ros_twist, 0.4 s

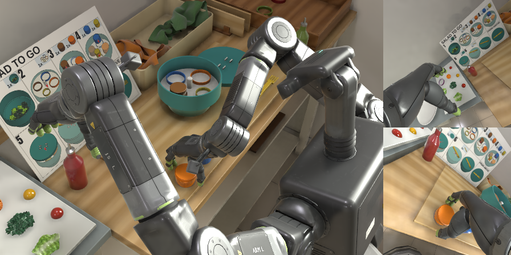R 393 148 42, 0 0 -100, 100 -3 0, 77, tips 15 1 125, 23 92 126, 6 92 125, -10 40 66, -22 39 60. L 470 399 333, 0 0 -100, -100 0 0, 96, tips 15 12 123, 21 -106 124, 4 -106 125, -13 -107 122, -28 -104 102. Base. Camera -46 742 962, 41 -57 -71, -80 -60 2

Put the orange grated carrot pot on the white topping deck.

right_twist: {linear: {x: 0.000, y: 0.000, z: -0.003}, angular: {x: 0.00, y: 0.00, z: 0.00}}
right_gripper: {position: 0.074}
right_thumb: {thumb_x: 0.000, thumb_y: 0.005, thumb_z: 0.000}
right_index: {index_x: 0.000, index_y: -0.005, index_z: 0.000}
right_middle: {middle_x: 0.000, middle_y: -0.008, middle_z: 0.000}
right_ring: {ring_x: 0.000, ring_y: 0.000, ring_z: 0.000}
right_little: {little_x: 0.000, little_y: 0.000, little_z: 0.000}
left_twist: {linear: {x: 0.000, y: 0.000, z: 0.000}, angular: {x: 0.00, y: 0.00, z: 0.00}}
left_gripper: {position: 0.096}
left_thumb: {thumb_x: 0.000, thumb_y: 0.000, thumb_z: 0.000}
left_index: {index_x: 0.000, index_y: 0.000, index_z: 0.000}
left_middle: {middle_x: 0.000, middle_y: 0.000, middle_z: 0.000}
left_ring: {ring_x: 0.000, ring_y: 0.000, ring_z: 0.000}
left_little: {little_x: 0.000, little_y: 0.000, little_z: 0.000}
cmd_vel: {linear: {x: 0.000, y: 0.000}, angular: {z: 0.000}}
